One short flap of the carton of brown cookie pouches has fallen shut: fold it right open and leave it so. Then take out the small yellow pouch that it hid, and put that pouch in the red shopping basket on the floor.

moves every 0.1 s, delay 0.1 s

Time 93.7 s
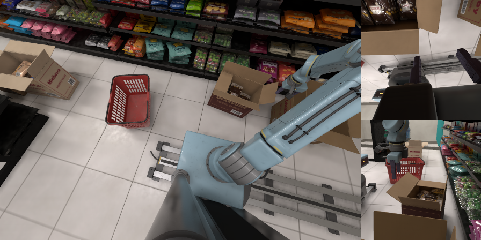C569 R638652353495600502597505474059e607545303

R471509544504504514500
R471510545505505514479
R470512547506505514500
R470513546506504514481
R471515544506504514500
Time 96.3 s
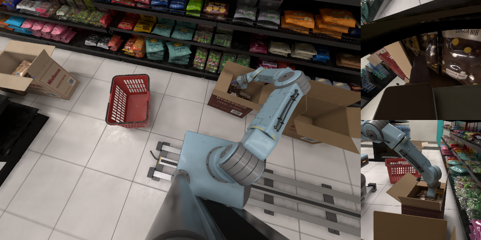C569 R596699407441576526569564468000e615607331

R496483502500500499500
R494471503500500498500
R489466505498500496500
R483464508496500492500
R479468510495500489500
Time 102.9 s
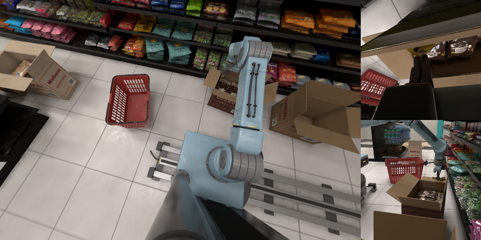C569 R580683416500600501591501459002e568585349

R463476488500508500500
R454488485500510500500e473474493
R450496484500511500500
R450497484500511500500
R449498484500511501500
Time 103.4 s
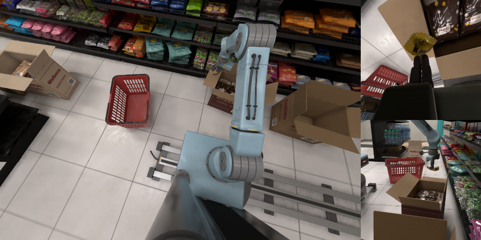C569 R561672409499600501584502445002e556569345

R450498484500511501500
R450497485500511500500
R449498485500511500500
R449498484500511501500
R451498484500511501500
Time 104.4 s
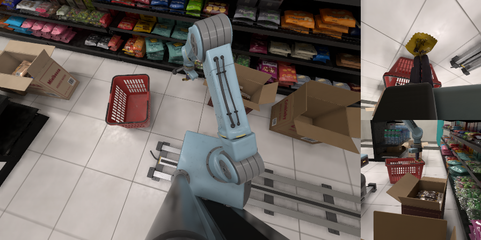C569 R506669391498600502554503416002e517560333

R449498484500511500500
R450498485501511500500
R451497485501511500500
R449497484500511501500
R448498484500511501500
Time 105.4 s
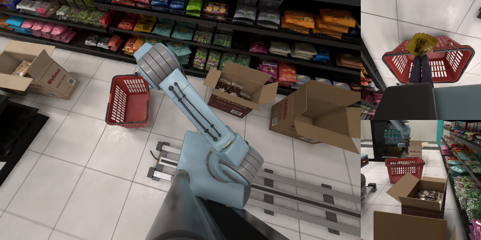C569 R451667373500600504515504401002e481567313

R478500493500505501500
R490499497
R497500499
R500500500
hold
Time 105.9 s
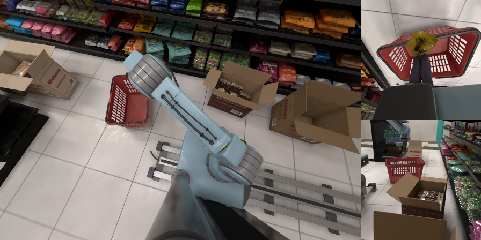C569 R441666370499600504506504400002e476570309

hold
hold
hold
hold
hold
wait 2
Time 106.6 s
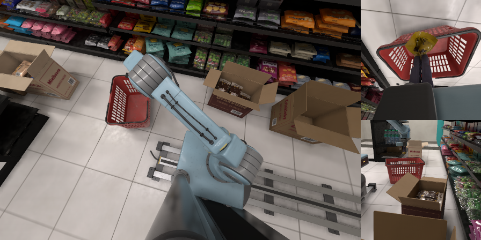C569 R441667370499600504507504400002e476570309

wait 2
B500502500
B500511500
B500524500
R500500500500500499500 B500538500
B500548500
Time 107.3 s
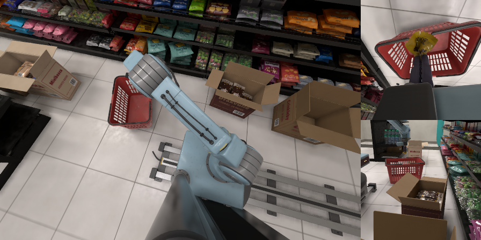C569 R441666370499600504507504400002e478570309

B500555500
B500559501
B500557501
B500552500
B500544500
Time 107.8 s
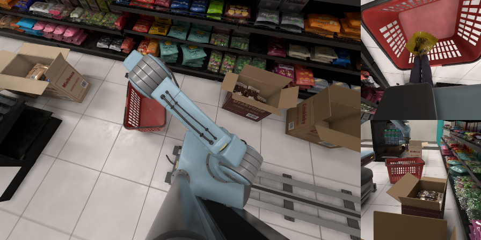C569 R441666370500600504507504400002e479570308

R500500500 B500533500
B500520500
hold
hold
B500500500
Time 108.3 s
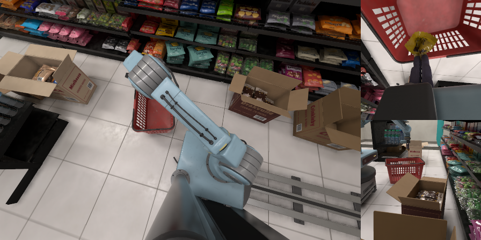C569 R441667370500600504507504400002e476571309

hold
hold
hold
hold
hold
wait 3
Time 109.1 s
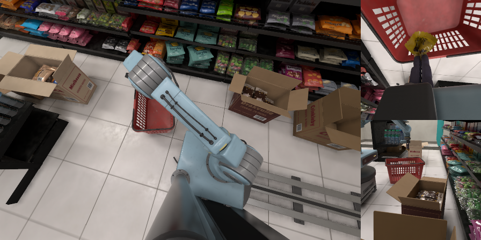C569 R441666370500600504507504400002e476571309

hold
hold
hold
hold
hold
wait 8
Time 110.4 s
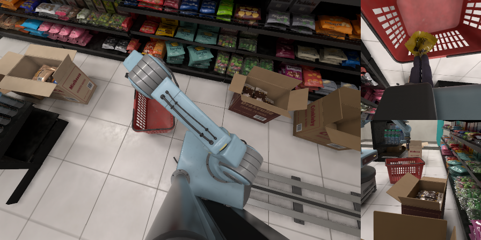C569 R441666370500600504507504400002e476571309

hold
hold
hold
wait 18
R503509497
R508520495499500500500
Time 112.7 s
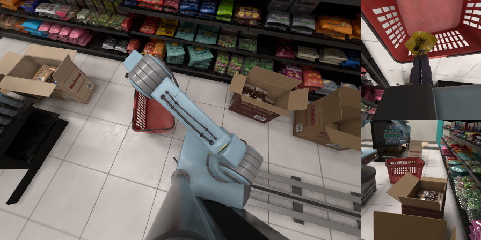C569 R441667370500600504507504400002e476571309

R512533492
R515541490499500500500
R515547489498500500500
R513549491
R510551493499500500500
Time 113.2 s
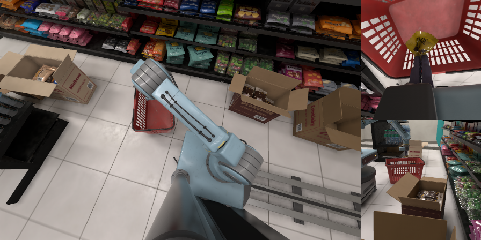C569 R448687365500600501507501400002e475577312

R509553494
R506552497
R503553498
R501552499
R500552500500499500500
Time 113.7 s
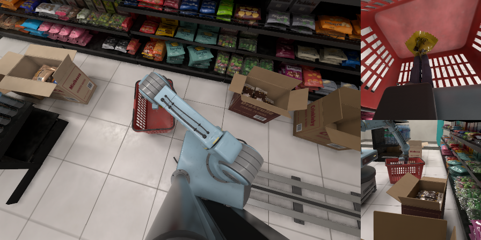C569 R451716363500600500506500400002e473597318

R499551500
R500552500
R500546500
R499539500
R499529500
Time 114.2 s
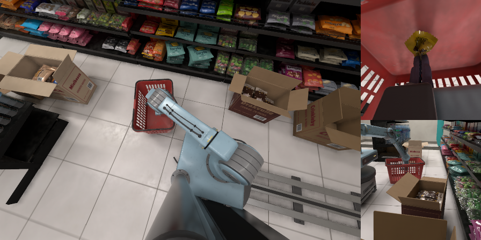C569 R451743363500600500507500400002e474623320

R500519501
R500509501
hold
hold
hold
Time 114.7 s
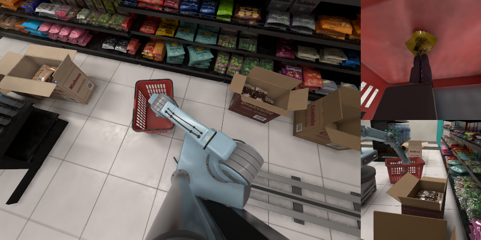C569 R451750363500600500507500400002e476634320

hold
hold
R500500500500500500526
hold
hold
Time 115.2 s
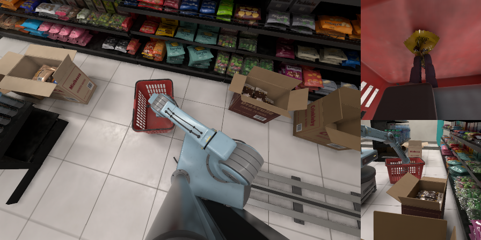C569 R451750363500600500507500400012e476633320

hold
R500500500500500500509
R500494500
R500485500500500500515
R500473500
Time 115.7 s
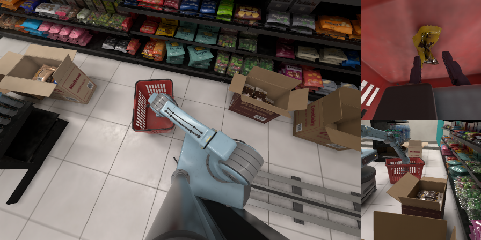C569 R451748363500600500507500400042e476632320

R500465500499500500511
R500458500
R501455499500501500503
R500451499
R500451500500500500503
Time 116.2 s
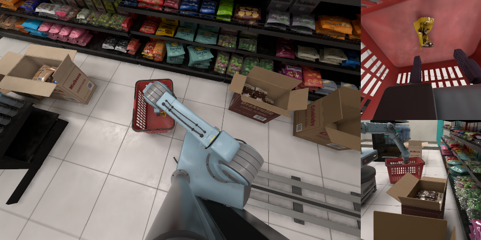C569 R451727363499600500506500400060e474612320

R500450500
R500451500
R500451500
R501451500499500499505
R500450500
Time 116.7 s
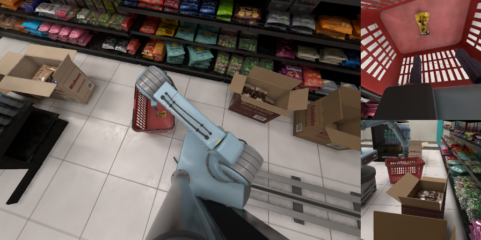C569 R451700363499600500507500400065e474588316

R500450500
R500452500
R500457500500501500503e510469490
R500466500
R501476500
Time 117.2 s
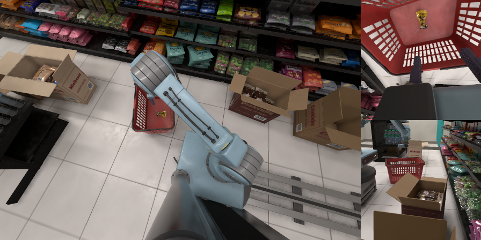C569 R451675363500600500507500400071e478568310

R500487500
hold
hold
hold
hold
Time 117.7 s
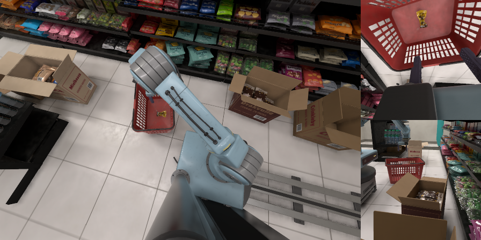C569 R451670363500600500506500400071e480564309

hold
hold
hold
hold
hold
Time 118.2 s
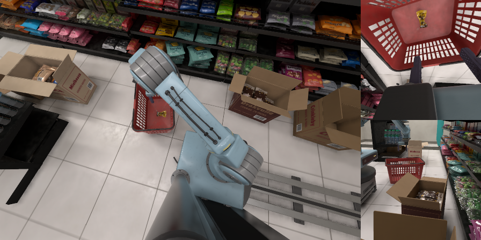C569 R451670363500600500506500400071e480564309

done
